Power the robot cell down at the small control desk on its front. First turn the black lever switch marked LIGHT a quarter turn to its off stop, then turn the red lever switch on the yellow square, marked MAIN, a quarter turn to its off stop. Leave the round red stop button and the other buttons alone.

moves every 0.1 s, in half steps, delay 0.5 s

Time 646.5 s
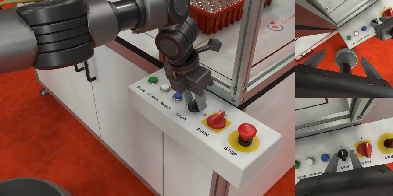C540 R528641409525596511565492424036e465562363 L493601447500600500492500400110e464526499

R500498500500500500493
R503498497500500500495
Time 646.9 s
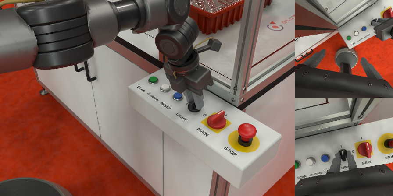C540 R528641409525596511565492424020e465562363 L493601447500600500492500400110e464526499

hold
hold
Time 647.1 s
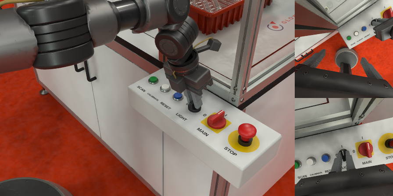C540 R528641409525596511565492424013e465563363 L493601447500600500492500400110e463526499

R503498497497496497500
R501498496496490496500
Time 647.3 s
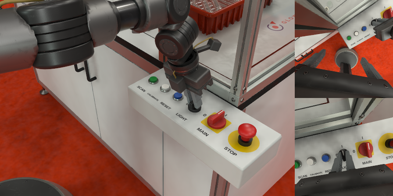C540 R528641410524596512565493424012e465562363 L493601447500600500492500400110e463526499

R503498494493484496500
R503498494491478495500
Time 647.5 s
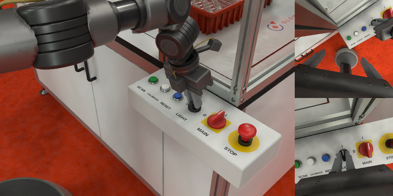C540 R528641410524596512565493424012e465563363 L493601447500600500492500400110e463526499

R504498496490472493500
R504498496488468495500
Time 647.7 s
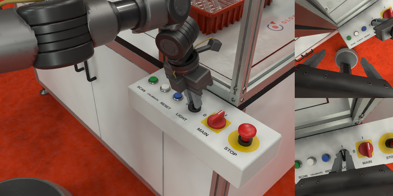C540 R528641410524596512564493424012e465563363 L493601447500600500492500400110e464526499

R504498496487466493500
R504498496488464492500
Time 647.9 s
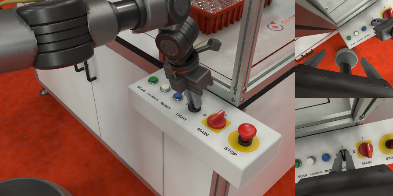C540 R528641410524596512567493426012e465562363 L493601447500600500492500400110e464526499

R504498496487464491500
R501498496488466492500
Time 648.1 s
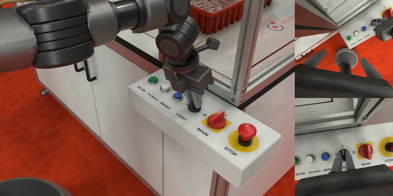C540 R528641410524596513572491431012e465562363 L493601447500600500492500400110e464526499

R501498496488466492500
R501498496487464493500
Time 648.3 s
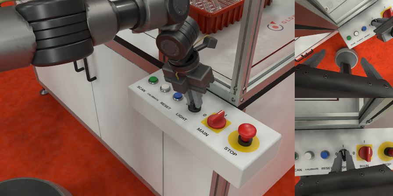C540 R528641410523596513579489440013e465561363 L493601447500600500492500400110e464526499

R503498494486464492500
R503496494487466491500
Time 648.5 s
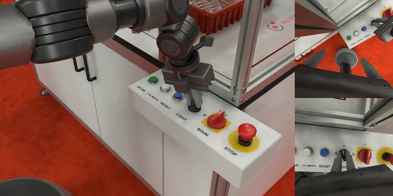C540 R528641410523596513586486451013e465560363 L493601447500600500492500400110e464526499

R503496494488466492500
R503496494488466492500
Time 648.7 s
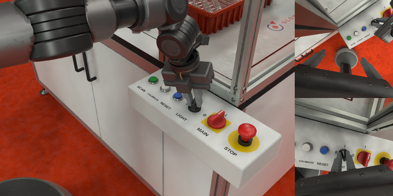C540 R528641410524596513591483462013e464560363 L493601447500600500492500400110e464526499

R501496496488464492500
R501496496488466492500
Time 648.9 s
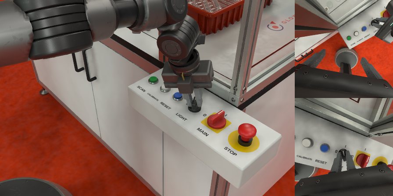C540 R528641410523596513595481475014e464559364 L493601447500600500492500400110e464526499

R501496496490466490500
R501494496490466490500
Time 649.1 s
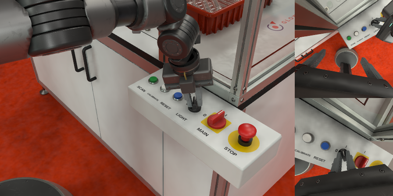C540 R528641410523596512597478488014e464558364 L493601447500600500492500400110e464526499

R503494494490464490500
R503494494490466490500e500492497
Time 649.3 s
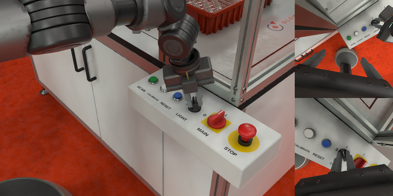C540 R528641410523597512597477501014e464557365 L493601447500600500492500400110e464526499

R503494494490466490500
R503494494490466490500
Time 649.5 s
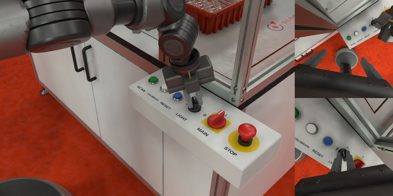C540 R528641410522597512596476514015e464556365 L493601447500600500492500400110e464526499

R503494494490470490500
R501494496491476492500
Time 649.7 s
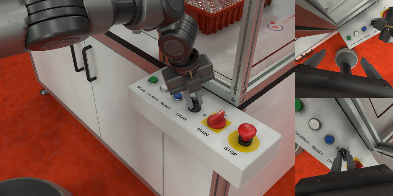C540 R528642410523597512593475526015e464555365 L493601447500600500492500400110e464526499

R501494496494482495500
R501494496497488494500
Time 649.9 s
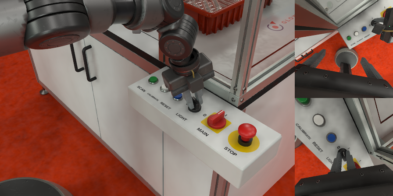C540 R528642410523597512588474539015e464555365 L493601447500600500492500400110e464526499

R501494496498494496500
hold
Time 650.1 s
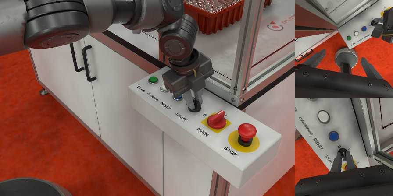C540 R528641410523597512582474551015e463554365 L493601447500600500492500400110e464526499

hold
R501494496501498496515
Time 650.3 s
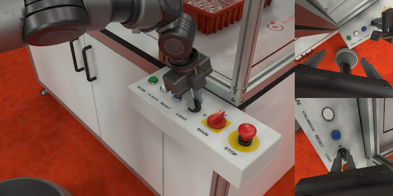C540 R528641410523597511577475559015e463553366 L493601447500600500492500400110e464526499

R501494496501498496509
R501496496500500497500
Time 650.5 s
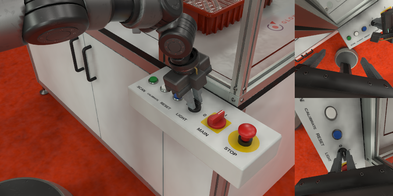C540 R528641410523597511574475563014e463553366 L493601447500600500492500400110e464526499

R500498500
hold
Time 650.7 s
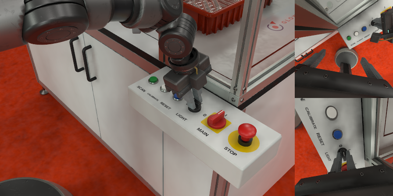C540 R528641410523597510573475563014e463553366 L493601447500600500492500400110e464526499

hold
R500500500 L500500500
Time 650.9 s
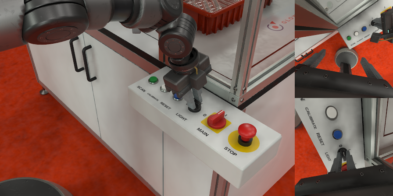C540 R528641410524597511573475564014e463553366 L493601447500600500492500400110e464526499

hold
hold
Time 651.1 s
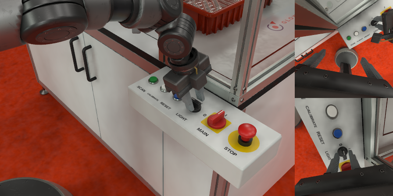C540 R528641409525596511573474563029e463552365 L493601446500600500492500400110e464526499

R499494499500500500504
R497490500500500500510
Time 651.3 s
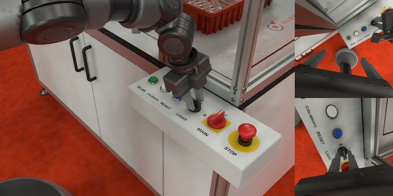C540 R528641409525596511573474564023e463552366 L493601446500600500492500400110e464526499

R496484499501504501500
R494480497503510500508
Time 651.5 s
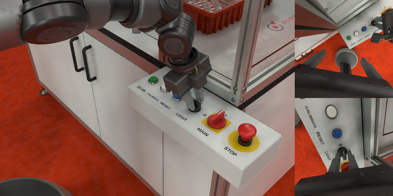C540 R528641409525596511573474564023e463552366 L493601447500600500492500400110e464526499

R496476496504516501500
R495476493506520503500
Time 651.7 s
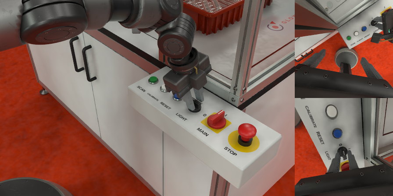C540 R528641409525596511573474564023e463552366 L493601446500600500492500400110e464526499

R500480492507528504500
R503484491507532504500
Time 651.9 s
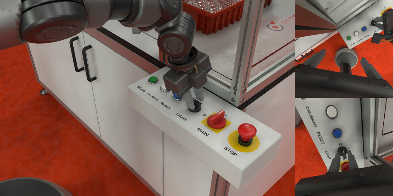C540 R528640409525596511573474564029e463551365 L493601447500600500492500400110e464526499

R503490491509534505500
R505494491509534505500
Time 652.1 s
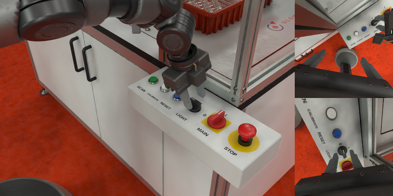C540 R528638409525596511575474561037e463550364 L493601447500600500492500400110e464526499

R508496488509534503500
R509496487509534503500
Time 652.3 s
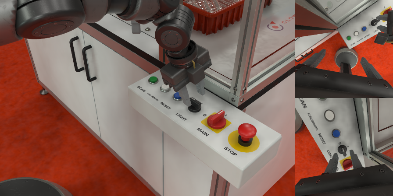C540 R527635408525596511579473555037e463548363 L493601447500600500492500400110e464526499

R508496486509534505500
R509498487509534505500
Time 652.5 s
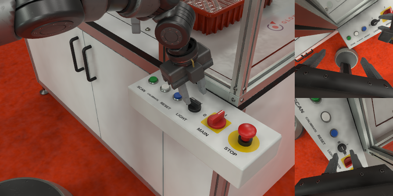C540 R527634408525596511584473547037e463548362 L493601446500600500492500400110e464526499

R511498488509534503500
R511500488509534503500
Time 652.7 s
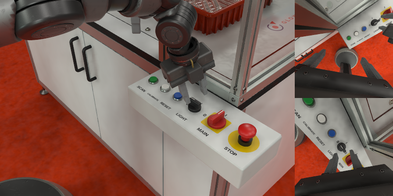C540 R528633406524596511591473532037e463548361 L493601447500600500492500400110e464526499

R511498488510534504500
R511500485509534505500
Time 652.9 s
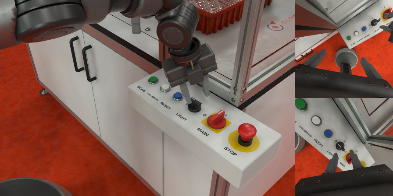C540 R529632405525596511594473520037e463549360 L493601447500600500492500400110e464526499

R512502487507532504500
R512502490507534504500
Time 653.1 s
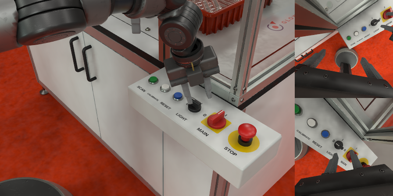C540 R530632404524596511597475507037e464550360 L493601446500600500492500400110e464526499

R511502488509534503500
R511504488510534504500
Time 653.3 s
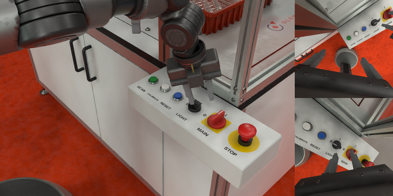C540 R531632402525596511597475494037e464551359 L493601447500600500492500400110e464526499

R512506487509534505500
R512506487507534504500
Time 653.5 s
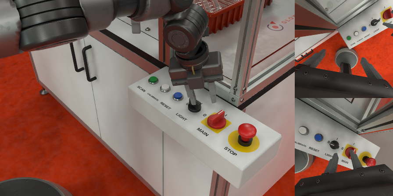C540 R532632401525596511596477484037e464552359 L493601446500600500492500400110e464526499

R510504490509534503500
R508504491509532503500
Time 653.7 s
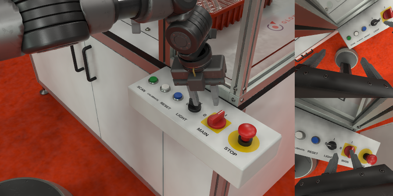C540 R533632400525596511593480469037e464554359 L493601446500600500492500400110e464526499

R507504493507528504500
R505502494506524503500
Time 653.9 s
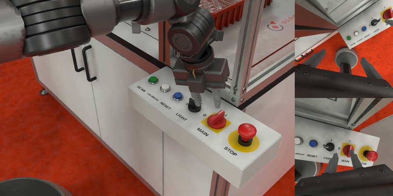C540 R534633398525596511588482456037e465555359 L493601447500600500492500400110e464526499

R506502497504518501500
R503502497504514501500
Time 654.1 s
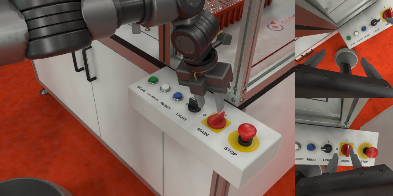C540 R536633397525596511582485445037e465557360 L493601446500600500492500400110e464526499

hold
hold
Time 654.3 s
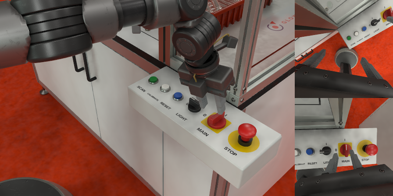C540 R537634396525596511575488435037e465558360 L493601447500600500492500400110e464526499

R500500500
hold
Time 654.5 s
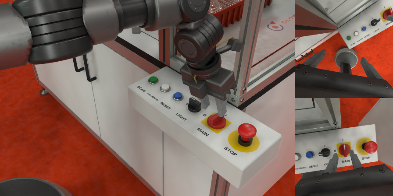C540 R537634395525596511569491428037e465559361 L493601446500600500492500400110e464526499

hold
R500504500
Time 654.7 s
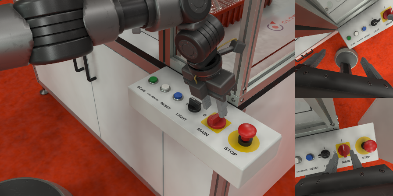C540 R538634395525596511566492425037e465560361 L493601447500600500492500400110e464526499

R501510501
R503516503
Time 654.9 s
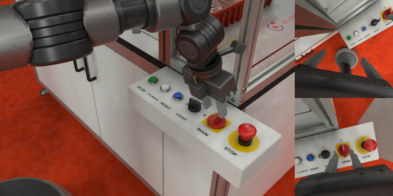C540 R538635395525596511564492424037e465560361 L493601446500600500492500400110e464526499

R504518504
R504520504
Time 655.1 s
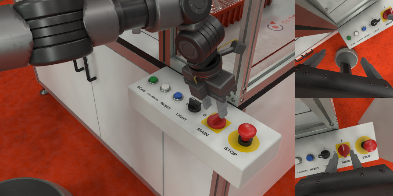C540 R538635395525596511564492424037e465560361 L493601446500600500492500400110e464526499

R503520503
R503516503
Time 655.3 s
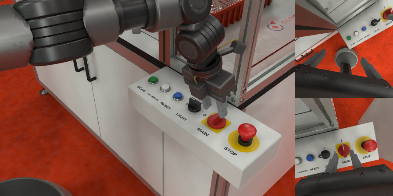C540 R538635395525596511564492424037e465560361 L493601447500600500492500400110e464526499

R504512501
hold
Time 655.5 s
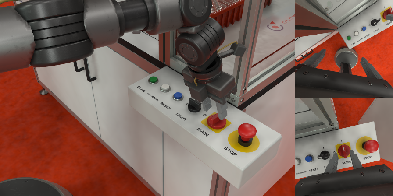C540 R538637395525596511565493424037e465561362 L493601446500600500492500400110e464526499

hold
hold
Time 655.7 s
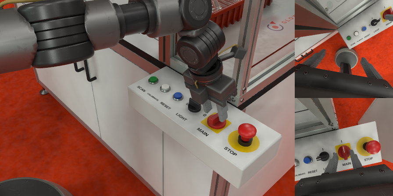C540 R539639396525596511565492424037e465563364 L493601447500600500492500400110e464526499

R500500500500500500492
hold
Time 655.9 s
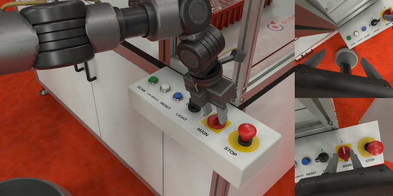C540 R539641396525596512565493424037e464565365 L493601446500600500492500400110e464526499

hold
R499500499500500500492
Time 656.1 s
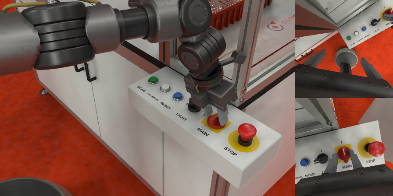C540 R539642396525596511564492424037e464566366 L493601447500600500492500400110e464526499

hold
R500498500500500500492
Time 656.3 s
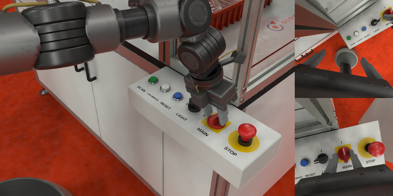C540 R539641396525596511565492424037e464566366 L493601447500600500492500400110e464526499

hold
R496500504500500500495
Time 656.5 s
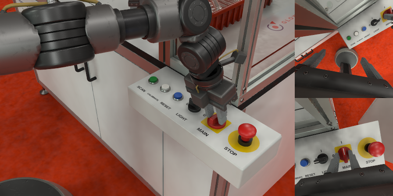C540 R539642396525596511564492424029e464566366 L493601446500600500492500400110e464526499

hold
R496500504500500500495
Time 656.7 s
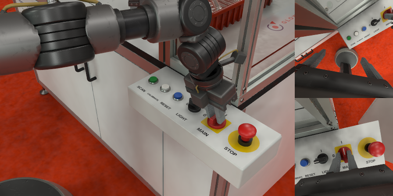C540 R539642396525596511565492424021e464566366 L493601447500600500492500400110e464526499

hold
hold
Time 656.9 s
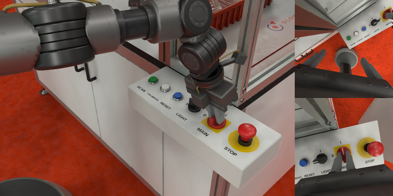C540 R539642395525596511564492424013e464566366 L493601446500600500492500400110e464526499

R496498504497496500500
R497498506496490499500
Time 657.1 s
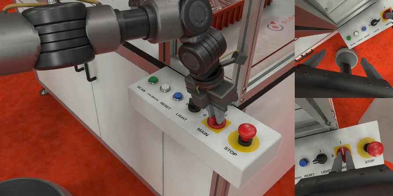C540 R539642395525596511564492424012e464566366 L493601446500600500492500400110e464526499

R497498506494482497500
R497498506493476496500
R497496506491470495500
